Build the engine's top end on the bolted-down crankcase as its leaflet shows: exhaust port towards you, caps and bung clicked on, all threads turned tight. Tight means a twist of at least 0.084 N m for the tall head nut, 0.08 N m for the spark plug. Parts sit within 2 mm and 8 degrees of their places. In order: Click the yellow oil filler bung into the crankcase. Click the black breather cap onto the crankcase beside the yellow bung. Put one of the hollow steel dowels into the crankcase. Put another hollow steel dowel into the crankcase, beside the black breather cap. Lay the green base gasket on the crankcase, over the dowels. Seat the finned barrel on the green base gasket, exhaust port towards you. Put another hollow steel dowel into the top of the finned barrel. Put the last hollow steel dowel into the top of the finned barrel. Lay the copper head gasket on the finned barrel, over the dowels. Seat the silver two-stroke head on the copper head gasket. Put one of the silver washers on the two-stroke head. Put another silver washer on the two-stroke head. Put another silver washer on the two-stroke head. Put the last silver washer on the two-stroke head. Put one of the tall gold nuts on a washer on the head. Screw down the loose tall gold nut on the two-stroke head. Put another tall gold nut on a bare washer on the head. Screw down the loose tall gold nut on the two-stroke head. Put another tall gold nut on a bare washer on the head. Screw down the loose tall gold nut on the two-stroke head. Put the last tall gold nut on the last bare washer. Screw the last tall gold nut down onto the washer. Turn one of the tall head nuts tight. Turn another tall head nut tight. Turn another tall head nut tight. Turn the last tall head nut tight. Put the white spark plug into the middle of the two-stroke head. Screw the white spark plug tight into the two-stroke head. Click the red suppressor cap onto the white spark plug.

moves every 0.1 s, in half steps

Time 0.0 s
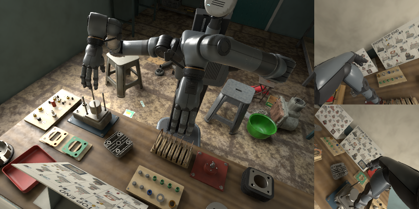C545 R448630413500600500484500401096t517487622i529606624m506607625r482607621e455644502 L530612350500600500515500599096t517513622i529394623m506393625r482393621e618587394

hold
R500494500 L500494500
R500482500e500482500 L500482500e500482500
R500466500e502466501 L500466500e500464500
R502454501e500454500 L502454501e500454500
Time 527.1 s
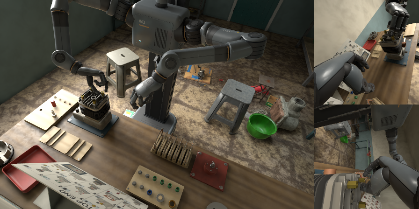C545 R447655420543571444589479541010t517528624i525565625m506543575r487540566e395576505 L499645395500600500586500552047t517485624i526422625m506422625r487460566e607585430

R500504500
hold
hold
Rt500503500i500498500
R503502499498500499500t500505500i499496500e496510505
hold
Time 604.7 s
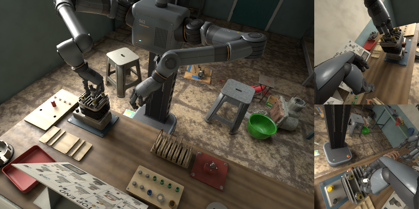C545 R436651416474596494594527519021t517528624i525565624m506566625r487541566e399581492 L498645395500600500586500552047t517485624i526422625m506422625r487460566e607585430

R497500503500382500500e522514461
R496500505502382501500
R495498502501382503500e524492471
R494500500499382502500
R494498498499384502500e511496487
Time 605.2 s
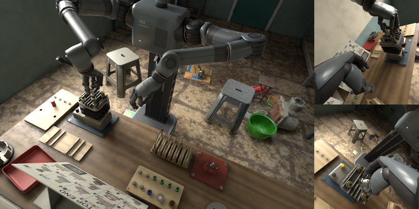C545 R436651416494596473525528593021t517528624i525565624m506566625r487541566e404583484 L499645395500600500586500552047t517485624i526422625m506422625r487460566e607585430

R494500500501394503500
R496500499501436503500
hold
R500500500
hold
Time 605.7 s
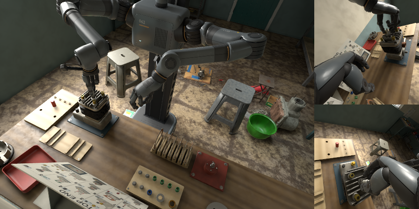C545 R436652415507596473477528593021t517528624i525565624m506566625r487541566e405583483 L498645395500600500586500552047t517485624i526422625m506422625r487460566e607585430

R500500500500500500500t500504500i500497500m500496500
Rt500506500i500496500m500495500
R503502499t500506500i500496500m500494500
Rt500506500i500495500m500494500
R502502501498512499500t500500499i500496500m500494500
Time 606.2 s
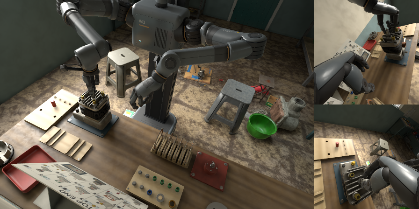C545 R436652415507596473478528594009t517534624i525560625m506559625r487541566e405583483 L499645395500600500586500552047t517485624i526422625m506422625r487460566e607585430

R501500503497552501500i500495500m500494500e499496502
R503500503500594500500i500495500m500499499
R506500500500612500500i500495500e494496509
R505500498500616500500i500495500 L498500499
R505500498498618499500t501507498i500497498m500494498r500500499e484490524
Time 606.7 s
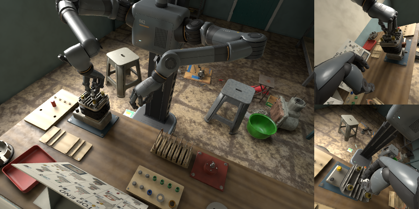C545 R437652416482596478561528574007t517532623i524554625m506558625r487541566e404583484 L498645395500600500586500552047t517485624i526422625m506422625r487460566e607585429

R505500498498618499500t502514496i500494497m500490497r500500497
R504498495498618499500t502519494i499493496m500487495e480486535
R503500493498618499500t502518494r500500497
R501500492498616499500m500486494r500500497e484474541
R499500493498616499500e488466540
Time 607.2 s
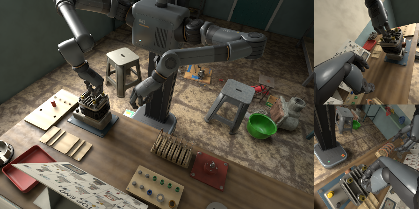C545 R437652415472596503595528489003t518535623i524552623m506558625r487541563e399578494 L498645396500600500586500552047t517485624i526422625m506422625r487460566e607585429

R497500492498614499500r500500497
R494500493498612499500m500486493r500500497e498466532
R494500493499608502500e505462526
R493500495499606502500t501517493r500501497e509466516
R491500496499606502500e509470510
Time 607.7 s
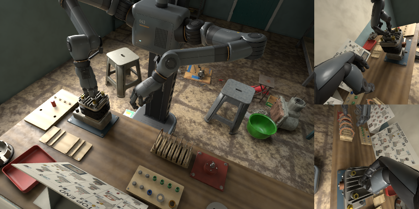C545 R438652414492596526529527408002t518535623i524552623m506557626r487541558e399569501 L499645395500600500586500552047t517485624i526422625m506422625r487460566e607585429

R491500496500606500500e510476502
R492500499500610500500t500517494r500501499e514480493
R491500501499614502500e518482481
R490500503501616503500e522484472
R490500503502618501500e527486465
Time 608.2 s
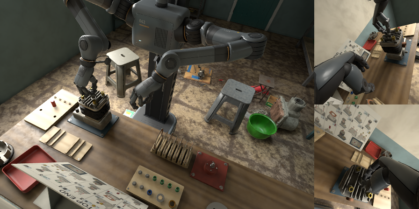C545 R437652414519596519435527429002t518535623i524551623m506557625r486542556e403564498 L499645395500600500586500552047t517485624i526422625m506422625r487460566e607585429

R491500505500618500500e530488462
R493500508500618500500e533490459
R494500509500616500500e533494459
R497500507500614500500e533498461
R499500508500596500500t500518493i500496498e525500469
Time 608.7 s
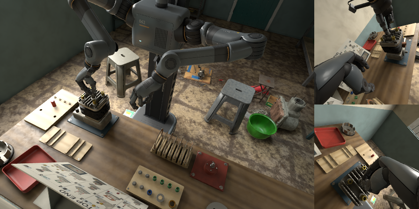C545 R436652414527596491408528526002t518535623i524551623m506557625r486542556e412561488 L498645395500600500586500552047t517485624i526422625m506422625r487460566e607585429

R500498506500568500500e517502479
R500498504501552498500
R501498503501546498500 L501500503
R505500504500544500500e538470485 L501498503
R503500503498532499500e559448487
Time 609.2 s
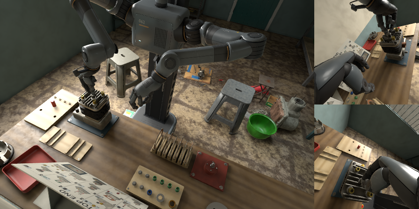C545 R436652414520596481430528566002t517535623i524551623m506557625r486542556e418560483 L498645395500600500586500551047t517485624i526422625m506422625r487460566e607585429

R501500503498514499500
hold
hold
Rt500517494i500497499
R499500502500500500500t500508498i500498500m500493497
